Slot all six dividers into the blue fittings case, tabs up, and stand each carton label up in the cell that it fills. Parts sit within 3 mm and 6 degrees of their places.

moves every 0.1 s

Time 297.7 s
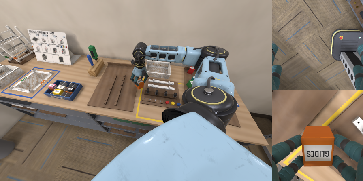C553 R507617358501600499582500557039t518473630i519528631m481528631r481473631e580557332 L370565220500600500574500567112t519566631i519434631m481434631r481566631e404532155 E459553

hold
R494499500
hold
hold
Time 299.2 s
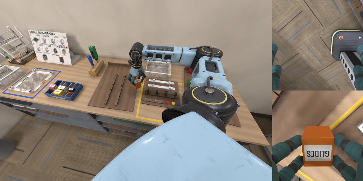C553 R503617358500600500582500557039t518473630i519528631m481528631r481473631e575558334 L370564220500600500574500567112t519566631i519434631m481434631r481566631e403532155 E458553

B523519500
B529524500
B534529500
B539533501
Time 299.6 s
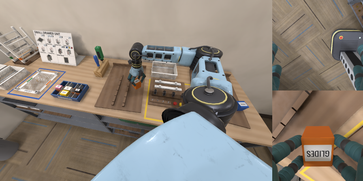C553 R504617358500600500582500557039t518473630i519528631m481528631r481473631e576558334 L370564220500600500574500567112t519566631i519434631m481434631r481566631e404532155 E459553

B543537501
R500499499 B547540500
B550542500
B552544500
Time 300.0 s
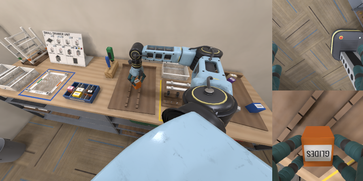C553 R504617358500600500582500557039t518473630i519528631m481528631r481473631e572558335 L370564220500600500574500567112t519566631i519434631m481434631r481566631e400532156 E458553

B553545500
B554546500
B554545501
B553544501
